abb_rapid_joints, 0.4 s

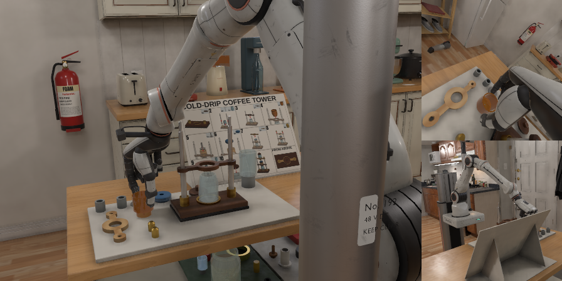R joints -12 29 97 2 21 -15, 729 178 72, -1 0 -100, 96 28 -1, 43, tips 22 22 177, 21 111 178, 9 62 105, -14 57 94, -30 56 85. Torso joints 479. Camera -254 313 466, 92 -31 -25, -33 -94 -4
MoveAbsJ [-12.4,28.6,97.0,1.7,20.7,-14.9], vmax, fine, tool0;
g_MoveTo 42.7;
Set_thumb [21.6,22.4,176.8];
Set_index [21.2,111.0,178.2];
Set_middle [8.9,61.8,105.4];
Set_ring [-13.8,57.3,93.9];
Set_little [-30.4,55.7,84.8];
Set_torso [479.4];

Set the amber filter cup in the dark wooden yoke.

MoveAbsJ [-12.4,29.2,97.4,2.7,19.2,-15.1], vmax, fine, tool0;
g_MoveTo 32.3;
Set_thumb [21.6,29.2,176.9];
Set_index [21.3,101.8,178.2];
Set_middle [8.6,61.8,105.4];
Set_ring [-14.3,57.3,93.9];
Set_little [-30.1,55.3,84.6];
